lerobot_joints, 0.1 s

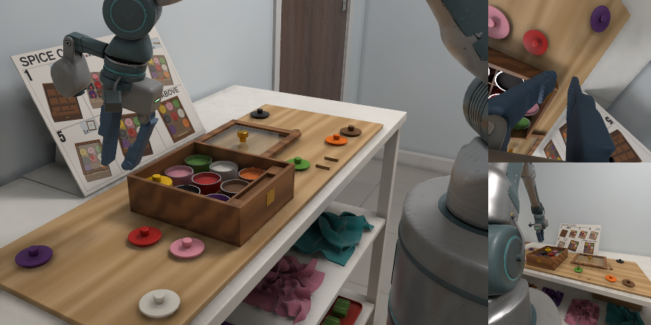R joints -41 30 95 -5 40 105, 520 401 937, 22 12 -97, 85 46 25, 24. Torso joints 107. Base. Camera -175 806 1270, 63 -66 -41, -72 -69 0
{"j1.pos": -40.5, "j2.pos": 30.4, "j3.pos": 95.0, "j4.pos": -4.9, "j5.pos": 40.2, "j6.pos": 105.4, "grip.pos": 26, "t1.pos": 106.7, "forward.pos": 0.0, "left.pos": 0.0, "turn_left.pos": 0.0}

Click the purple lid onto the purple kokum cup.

{"j1.pos": -43.5, "j2.pos": 35.5, "j3.pos": 87.9, "j4.pos": -2.5, "j5.pos": 41.3, "j6.pos": 97.8, "grip.pos": 26, "t1.pos": 106.7, "forward.pos": 0.1, "left.pos": -0.1, "turn_left.pos": 0.0}
